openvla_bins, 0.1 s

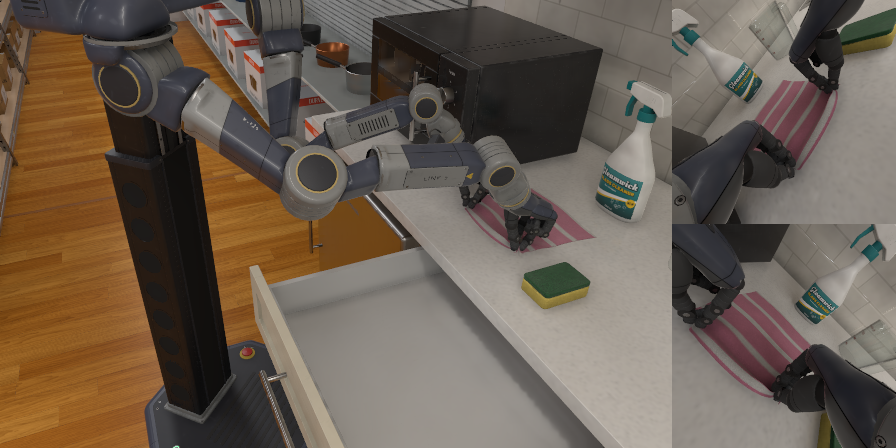R 349 34 1078, 2 83 56, 87 -29 40, 0, tips 14 39 126, 24 46 124, 6 48 126, -10 41 57, -22 41 52. L 289 -49 1204, 1 84 55, -98 -9 16, 0, tips 14 -38 126, 23 -47 125, 6 -47 125, -10 -42 57, -22 -41 51. Camera 783, 0 -83 -55

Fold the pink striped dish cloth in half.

127 126 126 129 129 126 0 128 128 128 128 128 128 128 128 128 128 128 128 128 128 128 126 126 126 127 129 126 0 128 128 128 128 128 128 128 128 128 128 128 128 128 128 128
